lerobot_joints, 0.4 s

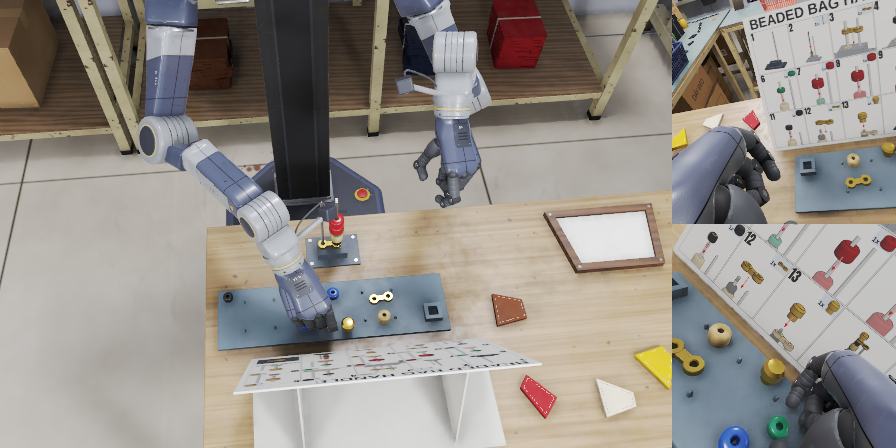R joints 10 40 -50 70 29 -58 20, 581 15 17, -6 18 -98, 94 34 0, 18, tips 17 24 106, 17 70 107, 6 44 74, -10 41 66, -22 39 60. L joints 50 35 -46 124 28 -103 45, 458 212 204, 11 -33 -94, -94 -34 0, 23, tips 17 -20 107, 17 -73 107, 6 -44 74, -10 -40 66, -21 -39 60. Torso joints 562. Base. Camera 1102 -10 1101, -55 5 -83, 9 100 0
{"right_j1.pos": 10.4, "right_j2.pos": 40.0, "right_j3.pos": -50.1, "right_j4.pos": 69.7, "right_j5.pos": 28.5, "right_j6.pos": -58.3, "right_j7.pos": 20.0, "right_grip.pos": 18, "right_thumb_x.pos": 16.8, "right_thumb_y.pos": 24.1, "right_thumb_z.pos": 106.4, "right_index_x.pos": 17.2, "right_index_y.pos": 69.6, "right_index_z.pos": 107.3, "right_middle_x.pos": 6.2, "right_middle_y.pos": 43.6, "right_middle_z.pos": 74.3, "right_ring_x.pos": -9.6, "right_ring_y.pos": 40.7, "right_ring_z.pos": 66.1, "right_little_x.pos": -21.6, "right_little_y.pos": 38.9, "right_little_z.pos": 59.9, "left_j1.pos": 49.6, "left_j2.pos": 34.7, "left_j3.pos": -45.9, "left_j4.pos": 124.4, "left_j5.pos": 27.7, "left_j6.pos": -102.6, "left_j7.pos": 44.6, "left_grip.pos": 24, "left_thumb_x.pos": 16.9, "left_thumb_y.pos": -20.1, "left_thumb_z.pos": 106.7, "left_index_x.pos": 16.5, "left_index_y.pos": -73.3, "left_index_z.pos": 107.2, "left_middle_x.pos": 6.0, "left_middle_y.pos": -43.5, "left_middle_z.pos": 73.8, "left_ring_x.pos": -9.5, "left_ring_y.pos": -40.0, "left_ring_z.pos": 66.0, "left_little_x.pos": -21.0, "left_little_y.pos": -38.9, "left_little_z.pos": 59.9, "t1.pos": 562.0, "forward.pos": 0.0, "left.pos": 0.0, "turn_left.pos": 0.0}

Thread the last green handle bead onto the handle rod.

{"right_j1.pos": 10.0, "right_j2.pos": 39.5, "right_j3.pos": -50.1, "right_j4.pos": 68.7, "right_j5.pos": 28.1, "right_j6.pos": -57.0, "right_j7.pos": 19.9, "right_grip.pos": 18, "right_thumb_x.pos": 16.7, "right_thumb_y.pos": 24.6, "right_thumb_z.pos": 106.0, "right_index_x.pos": 16.7, "right_index_y.pos": 69.6, "right_index_z.pos": 107.5, "right_middle_x.pos": 5.4, "right_middle_y.pos": 43.6, "right_middle_z.pos": 74.5, "right_ring_x.pos": -9.7, "right_ring_y.pos": 40.9, "right_ring_z.pos": 66.2, "right_little_x.pos": -21.4, "right_little_y.pos": 38.8, "right_little_z.pos": 60.1, "left_j1.pos": 49.6, "left_j2.pos": 34.7, "left_j3.pos": -45.9, "left_j4.pos": 124.4, "left_j5.pos": 27.7, "left_j6.pos": -102.6, "left_j7.pos": 44.7, "left_grip.pos": 25, "left_thumb_x.pos": 16.5, "left_thumb_y.pos": -20.2, "left_thumb_z.pos": 106.6, "left_index_x.pos": 16.2, "left_index_y.pos": -73.6, "left_index_z.pos": 107.7, "left_middle_x.pos": 6.0, "left_middle_y.pos": -43.5, "left_middle_z.pos": 73.9, "left_ring_x.pos": -9.5, "left_ring_y.pos": -40.1, "left_ring_z.pos": 65.9, "left_little_x.pos": -21.2, "left_little_y.pos": -39.3, "left_little_z.pos": 59.5, "t1.pos": 562.0, "forward.pos": 0.0, "left.pos": 0.0, "turn_left.pos": 0.0}
